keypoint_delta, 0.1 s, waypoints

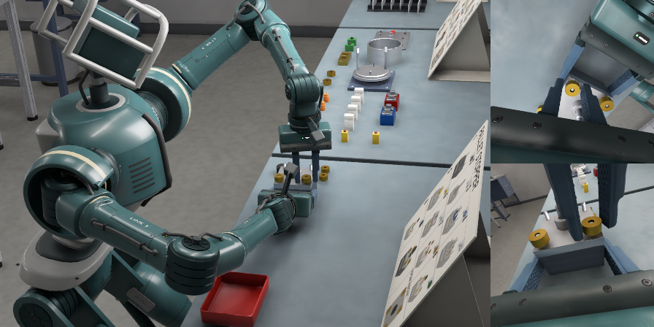R 46 917 1610, 22 29 93, 97 0 -23, 84. L 76 870 1602, 0 100 0, -100 0 -3, 28. Base. Camera 943, -3 46 89, 100 7 0

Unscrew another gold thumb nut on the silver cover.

R500499500509502497490502501 L500500500500500500500500499 B500500500
